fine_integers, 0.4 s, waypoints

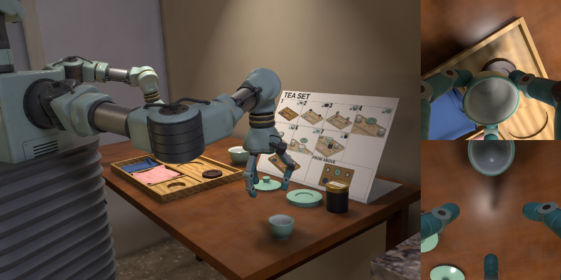R 263 -619 101, 1 1 -100, -36 93 0, 78, tips 0 -47 147, 41 23 147, -41 24 147. L 607 -25 102, 16 -7 -99, 90 -40 17, 47, tips 0 30 146, 27 -16 146, -29 -16 146. Base. Camera -536 -987 442, 82 52 -24, 52 -85 -7
26346,-61870,10072,-5697,30820,66,7832,0,-4680,14679,4123,2347,14688,-4081,2379,14678,60676,-2541,10222,25128,16335,1432,4721,0,3043,14620,2723,-1562,14628,-2868,-1630,14631,0,0,0

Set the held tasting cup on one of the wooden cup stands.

21785,-67378,8595,-5704,30864,4,7819,0,-4698,14679,4134,2397,14684,-4078,2367,14684,60654,-5485,9034,25065,16300,1432,3252,-100,2323,14410,1998,-1257,14429,-1755,-913,14291,-1,-10,0
